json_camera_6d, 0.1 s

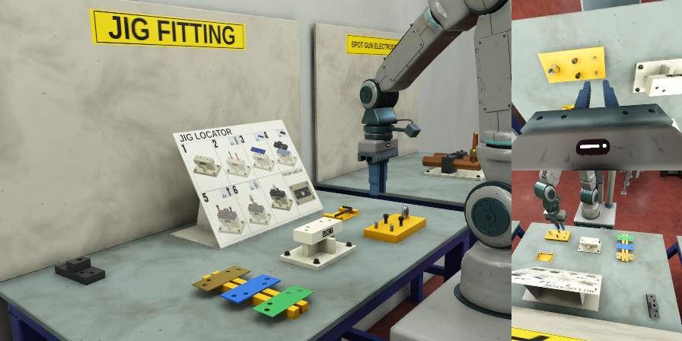R 291 44 1110, 4 98 18, -68 16 -72, 22. Camera 376, -4 -98 -18
{"arm": {"position": [0.291, 0.044, 1.110], "rotation": [0.733, 0.097, -0.673, -0.679, 0.160, -0.716], "gripper": 0.022}}

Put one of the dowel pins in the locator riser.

{"arm": {"position": [0.292, 0.057, 1.109], "rotation": [0.733, 0.098, -0.673, -0.679, 0.159, -0.716], "gripper": 0.023}}
